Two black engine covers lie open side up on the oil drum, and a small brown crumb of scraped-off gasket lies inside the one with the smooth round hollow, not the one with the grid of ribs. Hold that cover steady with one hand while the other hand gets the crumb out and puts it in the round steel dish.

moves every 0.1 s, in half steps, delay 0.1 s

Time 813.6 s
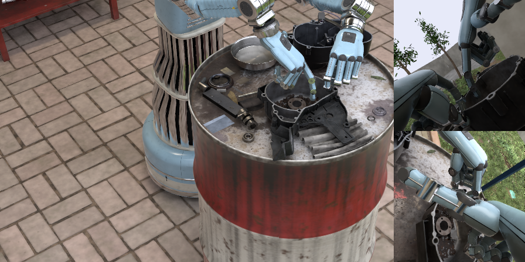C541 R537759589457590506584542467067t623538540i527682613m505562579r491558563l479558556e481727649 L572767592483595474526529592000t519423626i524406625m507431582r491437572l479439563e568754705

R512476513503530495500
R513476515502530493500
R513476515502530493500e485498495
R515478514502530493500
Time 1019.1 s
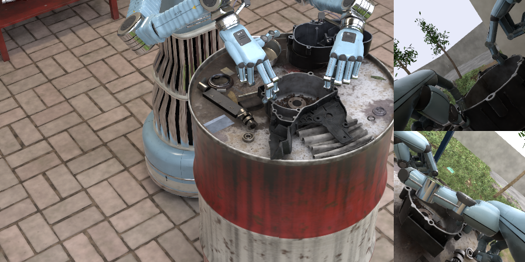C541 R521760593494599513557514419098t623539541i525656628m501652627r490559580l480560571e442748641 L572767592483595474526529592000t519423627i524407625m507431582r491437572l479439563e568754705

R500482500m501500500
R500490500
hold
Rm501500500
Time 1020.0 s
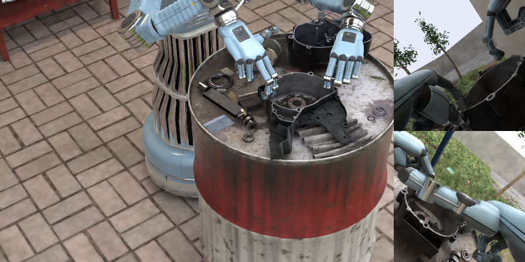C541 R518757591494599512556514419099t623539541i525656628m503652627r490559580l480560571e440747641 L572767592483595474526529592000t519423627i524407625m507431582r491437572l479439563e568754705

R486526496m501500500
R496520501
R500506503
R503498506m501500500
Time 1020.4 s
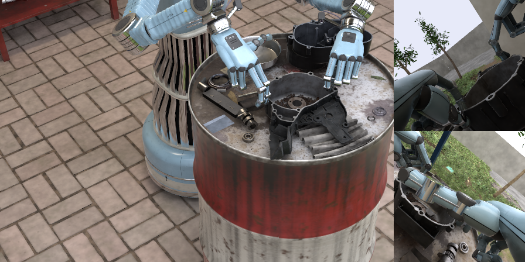C541 R515761590494599512557514419099t623539541i525656628m504652627r490559580l480560571e438749642 L572767592483595474526529592000t519423627i524407625m507431582r491437572l479439563e568754705

R504498504
hold
R503500503m501500500
R504500504
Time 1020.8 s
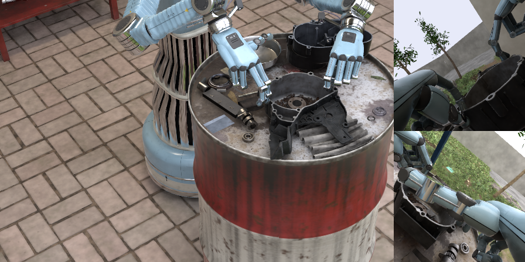C541 R516761591494599512557514419099t623539541i525656628m505652627r490559580l480560571e438749642 L572767592483595474526529592000t519423627i524407625m507431582r491437572l479439563e568754705

R504500504
R504498504m501500500
R504498504
R504500504
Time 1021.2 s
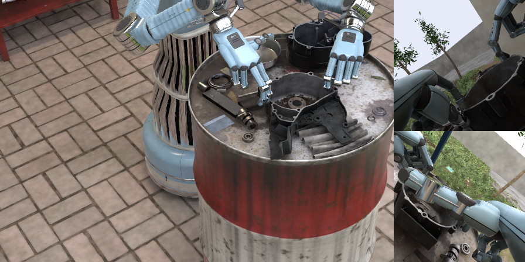C541 R517761591494599512556514418099t623539541i524656628m506652627r490559580l480560571e439749642 L572767592483595474526529592000t519423627i524407625m507431582r491437572l479439563e568754705

R504500504
R507498505
R507498505
Ri501500500
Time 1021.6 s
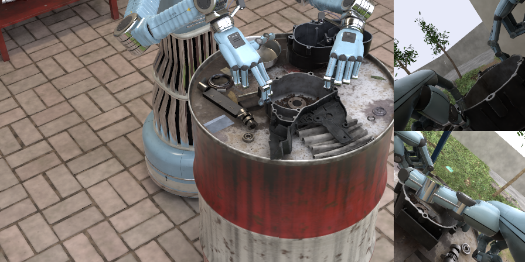C541 R517761591494599512556514418098t623539541i524655628m506652627r490559580l480560571e439749642 L572767592483595475526529592000t519423627i524407625m507431582r491437572l479439563e568754705

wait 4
Ri501500500
hold
hold
R499500501
R492500497
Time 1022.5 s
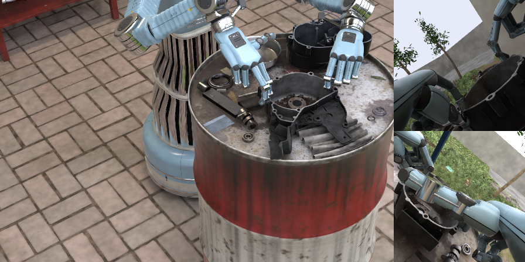C541 R517761591494599512556514418098t623539541i522655628m506652627r490559580l480560571e439749642 L572767592483595474526529592000t519423626i524406625m507431582r491437572l479439563e568754705

R489498494i501500500
R488498492
R490500495
hold
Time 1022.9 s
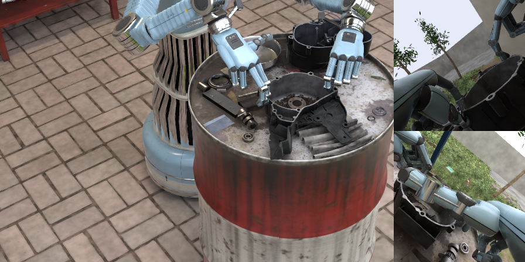C541 R515761590494599513556514419098t623539541i524655628m506652627r490559580l480560571e438749642 L572767592483595474526529592000t519423627i524407625m507431582r491437572l479439563e568754705

L501498501
hold
R501496501
R508482503
R517472507
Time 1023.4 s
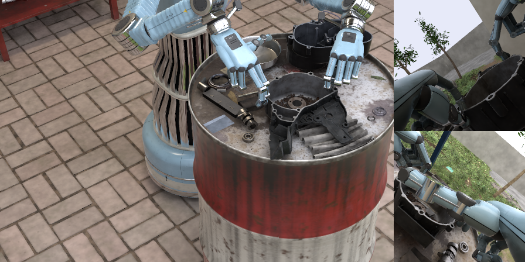C541 R515761590494599513556514419098t623539541i524655628m506652627r490559580l480560571e439749642 L572767592483595474526529592000t519423627i524406625m507431582r491437572l479439563e568754705

R523478511
R526492514 L499500501
R518498511
hold
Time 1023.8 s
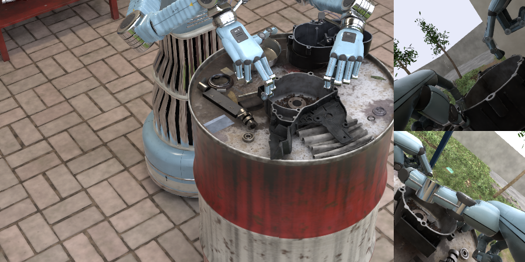C541 R520757592494599513557514419098t623539541i524655628m506652627r490559580l480560571e443747641 L572767592483595474526529592000t519423626i524406625m507431582r491437572l479439563e568754705

hold
hold
R500504503
R500508503
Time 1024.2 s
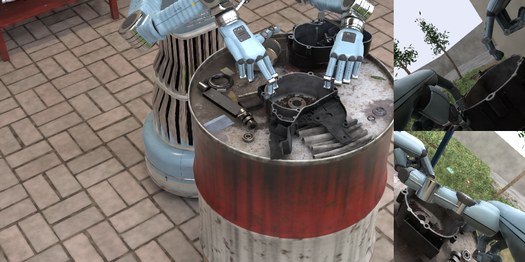C541 R521757592494599512557514419098t623539541i524655628m506652627r490559580l480560571e443747641 L572767592483595474526529592000t519423626i524406625m507431582r491437572l479439563e568754705

R499510501
R499510501 L500498500
R497510503
R500508503
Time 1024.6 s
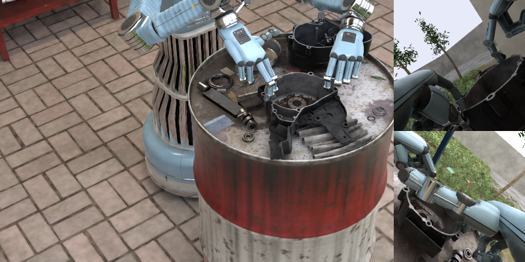C541 R521760593494599512557514419098t623539541i524655628m506652627r490559580l480560571e442749641 L572767592483595475526529592000t519423626i524406625m507431582r491437572l479439563e568754705

R500504503
R501502501
R503500503
hold
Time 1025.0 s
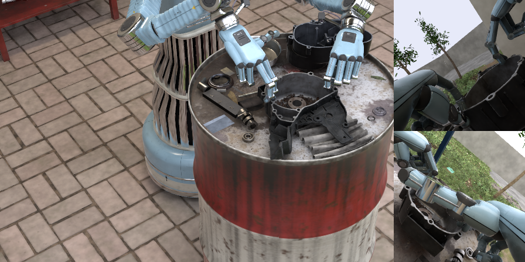C541 R521761593494599512556514419098t623539541i524655628m506652627r490559580l480560571e442749641 L572767592483595474526529592000t519423626i524406625m507431582r491437572l479439563e568754705

R503500503
R503500503
R504498504
R504498504
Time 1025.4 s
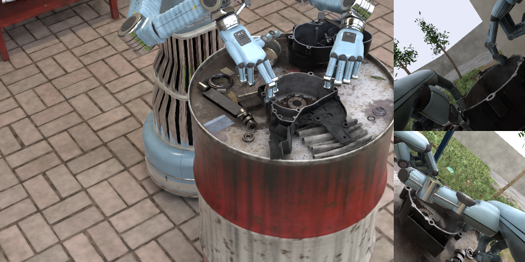C541 R521761593494599512556514418098t623539541i524655628m506652627r490559580l480560571e442749641 L572767592483595474526529592000t519423627i524406625m507431582r491437572l479439563e568754705

R504500504
R504500504
R505500506
hold
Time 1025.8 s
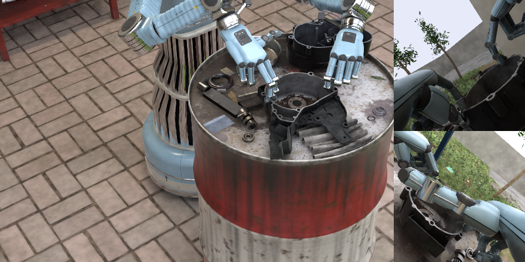C541 R521761593494599512556513418098t623539541i524655628m505652627r490559580l480560571e443749641 L572767592483595474526529592000t519423627i524406625m507431582r491437572l479439563e568754705

R505498506m501500500
R505498506
R507500507m501500500 L499498501
R507500507m501500500
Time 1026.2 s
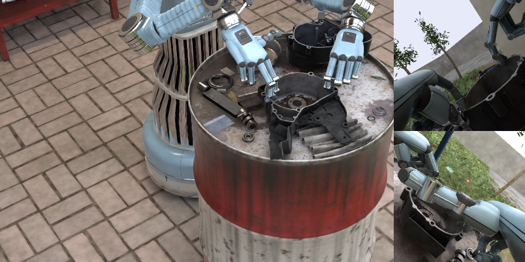C541 R522761594494599512555513418098t623539541i524655628m504652627r490559580l480560571e443749641 L572767592483595474526529592000t519423627i524407625m507431582r491437572l479439563e568754705

R508500506m501500500
R508498506m501500500
hold
hold
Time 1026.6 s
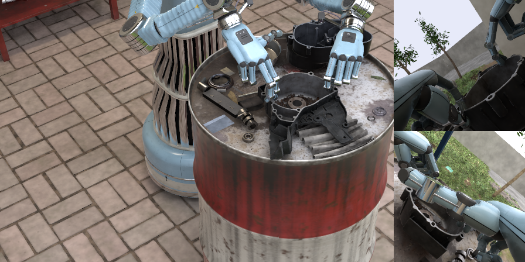C541 R522761594494599512555514418098t623539541i524655628m502652627r490559580l480560571e443749641 L572767592483595474526529592000t519423627i524407625m507431582r491437572l479439563e568754705

R505500506
hold
hold
Rm501500500
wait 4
Rm501500500
hold
hold
Rm501501500
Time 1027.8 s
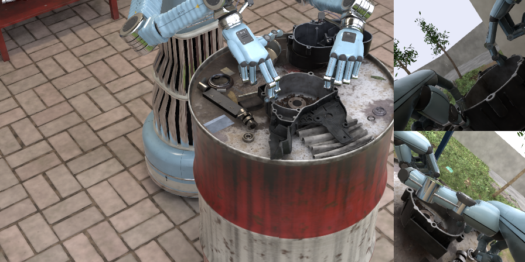C541 R523761594494599512555514418098t623539541i524655628m500652627r490559580l480560571e443749641 L572767592483595474526529592000t519423627i524407625m507431582r491437572l479439563e568754705

R504498504
Rm501501500
hold
R504500504
Rm501500500
hold
hold
Rm501500500
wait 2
R499500501
R493500498
R490498495
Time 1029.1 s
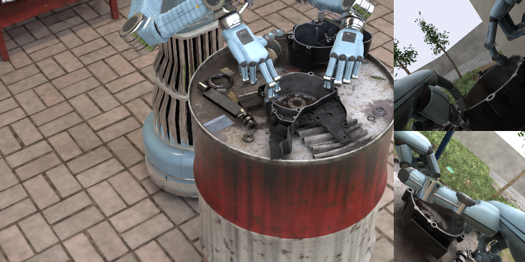C541 R522761594494599512556513418098t623539541i524655628m500652627r490559580l480560571e443749641 L572766592483595474526529592000t519423627i524407625m507431582r491437572l479439563e568754705

R489498494 L501500501
R493492495m501500500
R497486497
R501482499
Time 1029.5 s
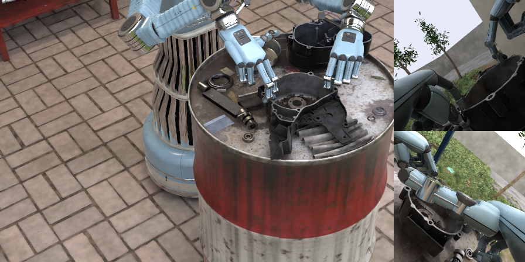C541 R521759593494599513556514419098t623539541i524655628m501652627r490559580l480560571e442749641 L572767592483595474526529592000t519423627i524406625m507431582r491437572l479439563e568754705

R500484500m501500500
R500488500
hold
Rm501500500
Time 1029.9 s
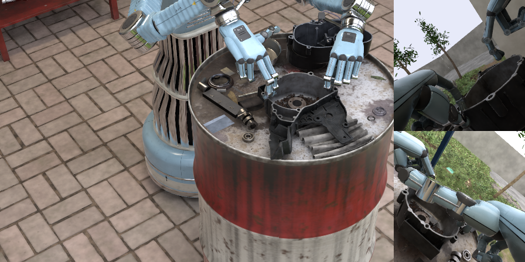C541 R521757592494599513556514419098t623539541i524655628m502652627r490559580l480560571e443747641 L572767592483595474526529592000t519423627i524406625m507431582r491437572l479439563e568754705

L499498501
hold
Rm501500500
R499500501
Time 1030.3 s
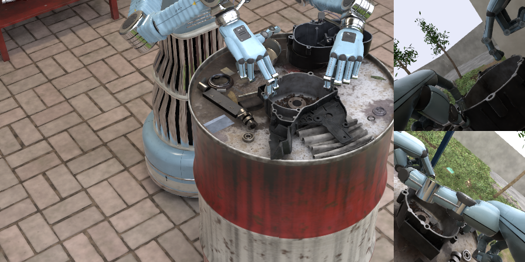C541 R521757592494599512557514419098t623539541i524655628m503652627r490559580l480560571e443747641 L572767593483595474526529592000t519423627i524406625m507431582r491437572l479439563e568754705

hold
Rm501500500
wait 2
Rm501500500
hold
L500500500
Rm501500500
hold
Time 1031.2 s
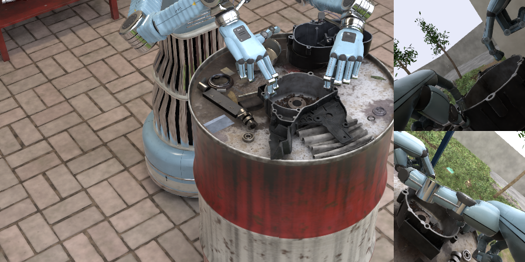C541 R521757592494599512557514419098t623539541i524655628m505652627r490559580l480560571e443747641 L572767592483595474526529592000t519423627i524406625m507431582r491437572l479439563e568754705

hold
Rm501500500
R499500501
R499506501
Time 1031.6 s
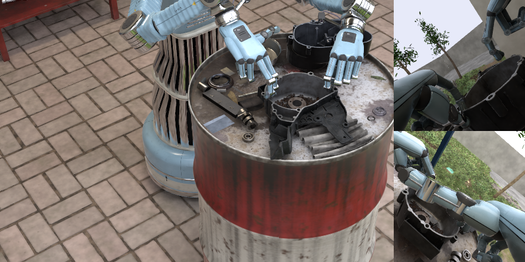C541 R521757592494599512557514419098t623539541i524655628m506652627r490559580l480560571e443747641 L572767592483595474526529592000t519423627i524406625m507431582r491437572l479439563e568754705

R499510501
R499510501
R499508501
R499508501
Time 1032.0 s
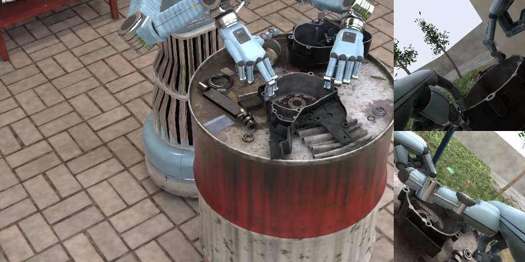C541 R521759593494599512557514419098t623539541i524655628m507652627r490559580l480560571e442749641 L572767592483595474526529592000t519423627i524406625m507431582r491437572l479439563e568754705

R500508503
hold
R501502501
R503500503
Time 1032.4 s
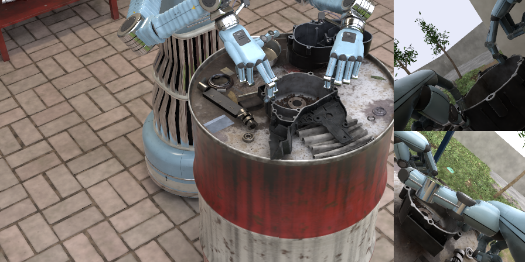C541 R521761593494599512557513419098t623539541i524655628m507652627r490559580l480560571e442750641 L572767592483595474526529592000t519423627i524406625m507431582r491437572l479439563e568754705

hold
R504498504
hold
R504500504
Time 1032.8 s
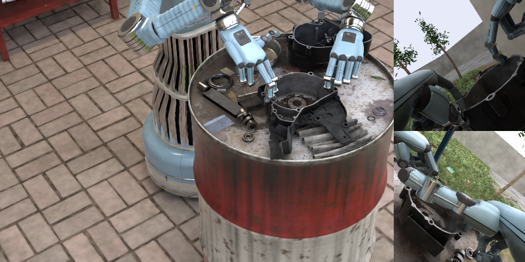C541 R521761593494599512556514418098t623539541i524655628m506652627r490559580l480560571e442750641 L572767592483595474526529592000t519423627i524407625m507431582r491437572l479439563e568754705

R504500504
R504500504
R505498506
R505498506
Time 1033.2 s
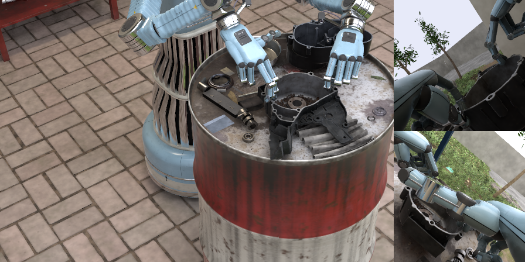C541 R521761593494599512556513418098t623539541i524655628m505652627r490559580l480560571e443750641 L572767592483595474526529592000t519423627i524407625m507431582r491437572l479439563e568754705

R507500505 L499498501
R507500505m501500500
R507498507
R507498507m501500500
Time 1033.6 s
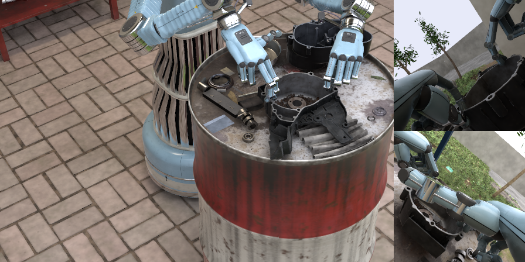C541 R522761594494599512555514418098t623539541i524655628m504652627r490559580l480560571e443749641 L572767592483595475526529592000t519423627i524407625m507431582r491437572l479439563e568754705

R508500506
R510500508m501500500
hold
Rm501500501
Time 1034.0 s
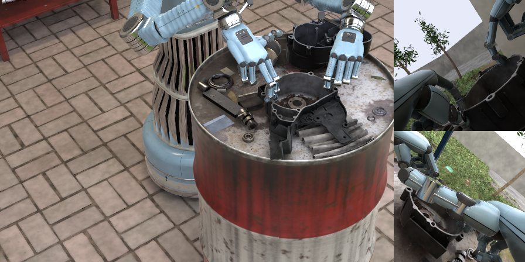C541 R522761594494599512555514418098t623539541i524655628m503652627r490559580l480560571e443749641 L572767592483595475526529592000t519423627i524407625m507431582r491437572l479439563e568754705

Rm501500501
hold
Rm501500500
Rm501501500
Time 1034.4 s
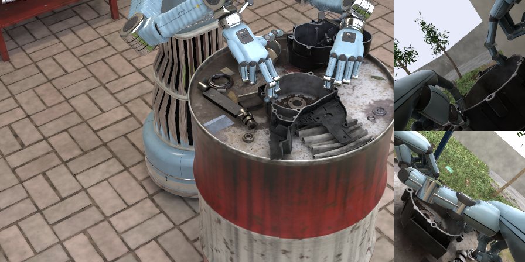C541 R523761594494599512555513418098t623539541i524655628m501652627r490559580l480560571e444749641 L572767592483595474526529592000t519423627i524407625m507431582r491437572l479439563e568754705

hold
Rm501501500
Rm501501500
hold
R504500504m501501500
hold
Rm501501500
hold
hold
Rm501501500
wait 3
R501500501
R499500501m501501500e493494501
R497500500
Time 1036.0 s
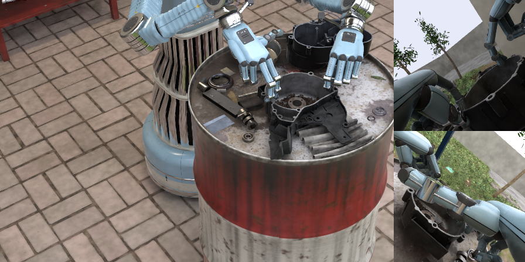C541 R523761594494599512556513418098t623539541i524655628m499652627r490559580l480560571e443749641 L572767592483595474526529592000t519423627i524407625m507431582r491437572l479439563e568754705

hold
L501500501
hold
hold
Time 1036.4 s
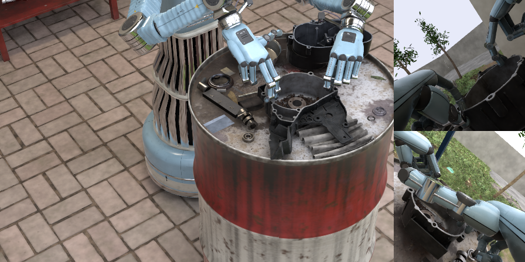C541 R522761594494599512556514418099t623539541i524655628m499653627r490559580l480560571e443749641 L572767593483595474526529592000t519423627i524406625m507431582r491437572l479439563e568754705

Rm501500500
hold
hold
hold
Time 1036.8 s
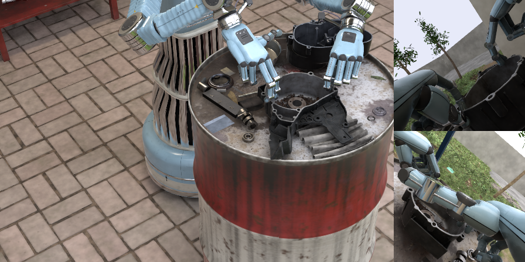C541 R522761594494599512556514418099t623539541i524655628m499653627r490559580l480560571e443749641 L572767593483595474526529592000t519423627i524407625m507431582r491437572l479439563e568754705

L500498500
hold
hold
hold
hold
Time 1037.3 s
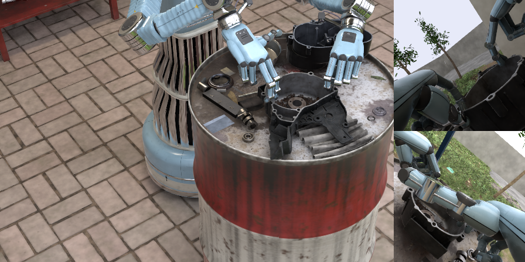C541 R522761594494599512556514418099t623539541i524655628m499653627r490559580l480560571e443749641 L572766592483595474526529592000t519423627i524407625m507431582r491437572l479439563e568753705

hold
hold
hold
hold
